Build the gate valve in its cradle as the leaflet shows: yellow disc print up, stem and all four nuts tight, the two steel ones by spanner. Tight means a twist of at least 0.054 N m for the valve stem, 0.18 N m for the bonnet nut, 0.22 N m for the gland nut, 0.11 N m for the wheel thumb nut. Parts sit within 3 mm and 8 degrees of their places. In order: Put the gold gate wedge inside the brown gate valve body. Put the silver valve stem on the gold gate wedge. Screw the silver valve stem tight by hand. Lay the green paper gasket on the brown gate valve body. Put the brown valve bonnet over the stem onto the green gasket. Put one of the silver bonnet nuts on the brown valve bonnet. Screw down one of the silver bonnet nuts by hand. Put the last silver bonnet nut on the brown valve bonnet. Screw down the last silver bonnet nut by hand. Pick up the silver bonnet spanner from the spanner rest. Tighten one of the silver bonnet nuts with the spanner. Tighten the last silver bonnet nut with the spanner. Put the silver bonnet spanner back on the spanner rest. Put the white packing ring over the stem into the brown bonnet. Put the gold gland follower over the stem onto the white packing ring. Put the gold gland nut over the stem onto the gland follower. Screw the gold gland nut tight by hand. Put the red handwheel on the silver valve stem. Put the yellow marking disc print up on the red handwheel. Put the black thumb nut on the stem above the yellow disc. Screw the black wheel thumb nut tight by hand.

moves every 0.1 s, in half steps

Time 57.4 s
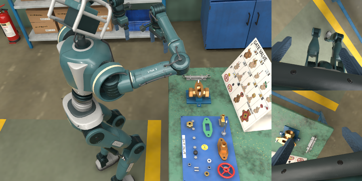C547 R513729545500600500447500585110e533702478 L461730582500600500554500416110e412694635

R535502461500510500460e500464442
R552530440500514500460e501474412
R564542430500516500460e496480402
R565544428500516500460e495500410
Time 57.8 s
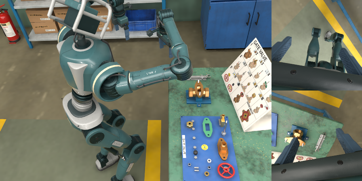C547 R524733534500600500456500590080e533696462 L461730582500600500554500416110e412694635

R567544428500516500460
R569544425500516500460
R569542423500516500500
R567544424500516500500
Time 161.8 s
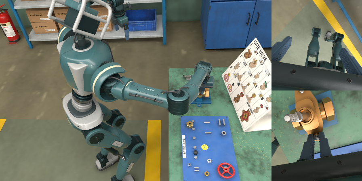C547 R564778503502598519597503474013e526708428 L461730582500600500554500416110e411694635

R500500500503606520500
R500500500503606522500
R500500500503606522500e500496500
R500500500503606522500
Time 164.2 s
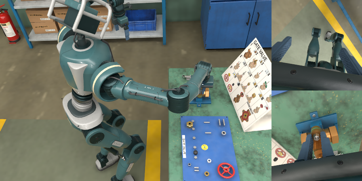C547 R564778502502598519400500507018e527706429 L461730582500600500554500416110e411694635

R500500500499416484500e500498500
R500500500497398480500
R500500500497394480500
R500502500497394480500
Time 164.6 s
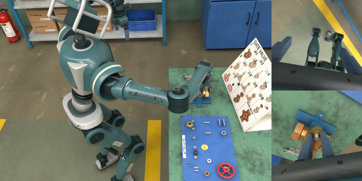C547 R565778502501598519424513437018e527707429 L461730582500600500554500416110e411693635

R500500500499394480500
R500500500499394480500e500502500
R500500500499394478500
R500498500499394478500
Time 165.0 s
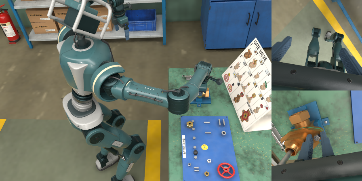C547 R565778503501598519494520402018e526708428 L461730582500600500554500416110e411694635

R500500500497396480500
R502500500497396480500e502500504
R500500500497394480500
R498500500499394478500
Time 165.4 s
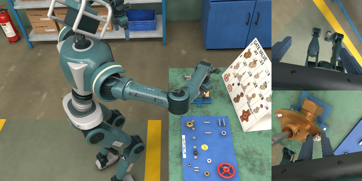C547 R564778503501598519567513427018e527708429 L461730582500600500554500416110e411694635

R500500500499394478500
R500500500497394480500e500500500
R500500500497394480500
R500500500497394480500
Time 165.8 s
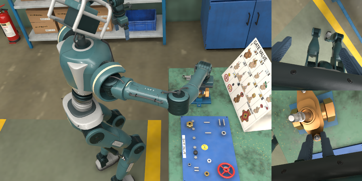C547 R564778503501598519600499498018e526709428 L461730582500600500554500416110e411694635

R500502500497394480500
R500500500499396480500e500500500
R500500500499396480500
R502498500499394480500
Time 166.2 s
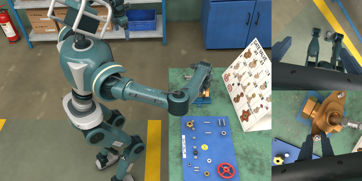C547 R564778503502598519578487561018e526709428 L461730582500600500554500416110e411693635

R500500498497394480500
R500500498497394480500e500500500
R498500500497394480500
R500500502499394478500
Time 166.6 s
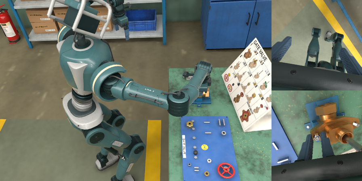C547 R564778502502598519499481598018e526710428 L461730582500600500554500416110e411693635

R500502500499402480500
R500500500498438488500e500494502
hold
hold
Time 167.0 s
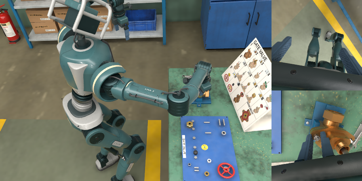C547 R564778502502598519461484591018e526710428 L461730582500600500554500416110e411694635

R500500500500500500491
hold
hold
hold
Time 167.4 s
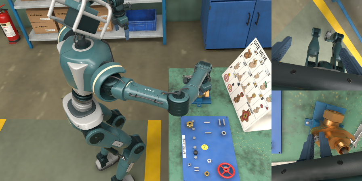C547 R564778502502598518461484591013e526710428 L461730582500600500554500416110e411694635

R500500500502508502500
R500500500502544508500
R500500500503584516500
R500500500503602520500
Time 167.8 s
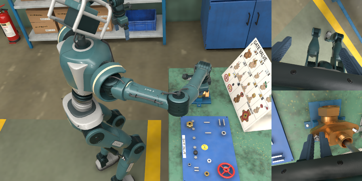C547 R564778502502598519503481598013e526710428 L461730582500600500554500416110e411694635

R500502500503604522500
R500502500503606522500e500496500
R500500500503606520500
R500502500503606520500
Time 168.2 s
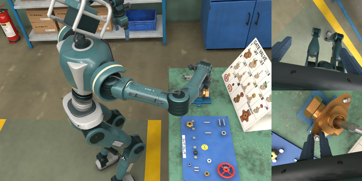C547 R564778503502598519574486566013e527710428 L461730582500600500554500416110e411693635

R500502500503606520500e500494502
R500502500503606520500
R500502500501606520500
R500502500503606522500
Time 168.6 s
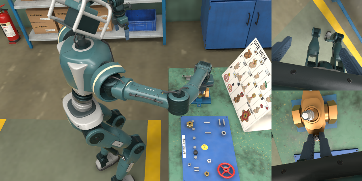C547 R564778503502598518600499493013e527709428 L461730582500600500554500416110e411694635

R500500500503606520500
R500500500503606520500e500496500
R500500498503604522500
R500500498503606522500
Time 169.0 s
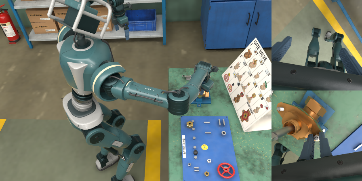C547 R565778503502598519565514425013e526708428 L461730582500600500554500416110e411693635

R500500498503606522500e500492502
R498500500503606522500
R498500500501606522500
R498500500501606522500
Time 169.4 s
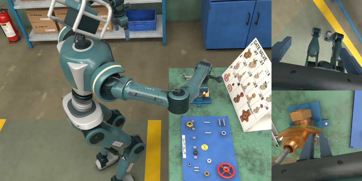C547 R565778502501598519489519402013e527707429 L461730582500600500554500416110e411694635

R500500500503606520500
R500500500503606520500
R500500500503604520500e500490502
R500500500503604520500
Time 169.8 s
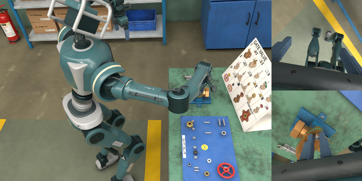C547 R565778502502598519421513440013e527707429 L461730582500600500554500416110e411694635

R498500500503606520500
R500500500503606520500
R500502500503598520500
R500502500502562514500
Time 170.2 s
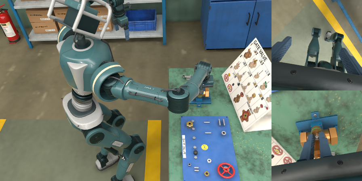C547 R565778502502598519400500508013e527706429 L461730582500600500554500416110e411694635

R500502500500524506500
hold
hold
R500500500500498500514
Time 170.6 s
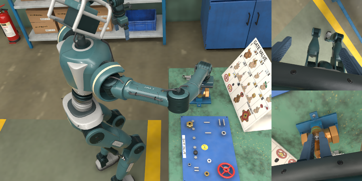C547 R564778502502598519401499513012e527706429 L461730582500600500554500416110e411694635

R500500500500498500506
R500500500500500500500
hold
R500500500500492498500
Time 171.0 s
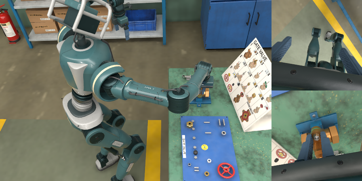C547 R564778502502598519401499512018e527706429 L461730582500600500554500416110e411694635

R500500500500456492500e500494502
R500500500499418484500
R502500502497398480500
R500502500497394480500
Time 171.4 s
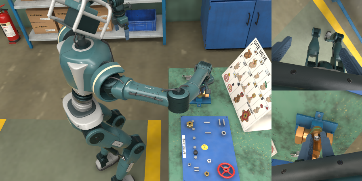C547 R565778502501598519412510453018e527706429 L461730582500600500554500416110e411694635

R500500500499394480500
R500500500499394478500e500498500
R500500500497394478500
R500500500497394480500
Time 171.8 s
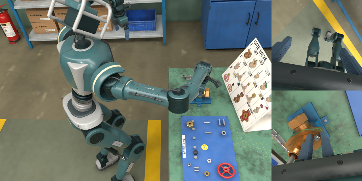C547 R565778502501598519474518405018e527707429 L461730582500600500554500416110e411694635

R500500500497394480500
R500500500499394480500
R500500500499394480500
R500500500499396480500e500500500
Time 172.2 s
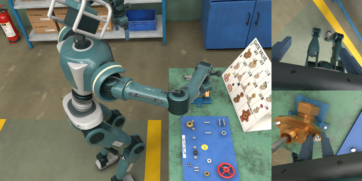C547 R565778503501598519551516416018e527709428 L461730582500600500554500416110e411694635

R500500500497396480500
R500498500497394478500
R500502500499394480500
R500502500499394480500
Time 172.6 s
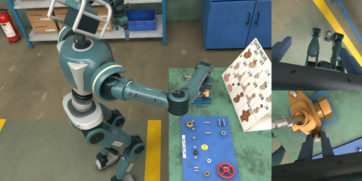C547 R564778503501598519597503478018e527709428 L461730582500600500554500416110e411694635

R500500500497394480500e500500500
R498500500497394480500
R500500500499394480500
R500500500499394480500e500502500
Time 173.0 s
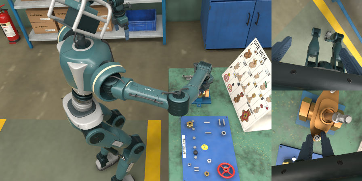C547 R564778502501598519584489554018e526710428 L461730582500600500554500416110e411694635

R502500500497394478500
R500500500497394478500
R498500498497394480500
R498500500499396480500e500500500
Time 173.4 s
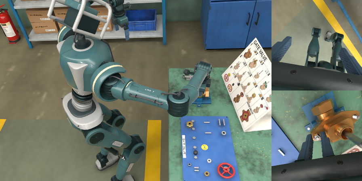C547 R564778502502598519518481597018e526711428 L461730582500600500554500416110e411694635

R500500500497396480500
R500500500497402482500
R500500500500438488500
R500500500500478496500
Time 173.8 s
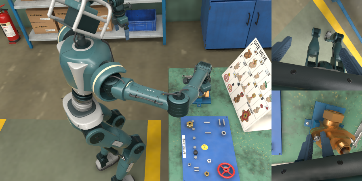C547 R564778502502598519462483591018e526711428 L461730582500600500554500416110e411693635

hold
R500500502500500500491
R500500500
hold
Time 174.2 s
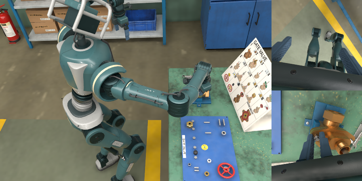C547 R564778502502598519461483591013e526711428 L461730582500600500554500416110e411693635

hold
R500500500500508502500
R500500500500544508500
R500500500503582516500e500490502
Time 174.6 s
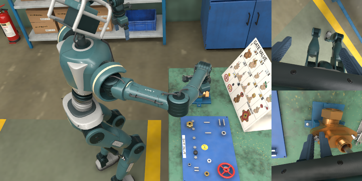C547 R564778502502598518483482597013e526711428 L461730582500600500554500416110e411693635

R500500500503602520500
R500500500503606522500
R500500500503606520500
R500500500503606520500
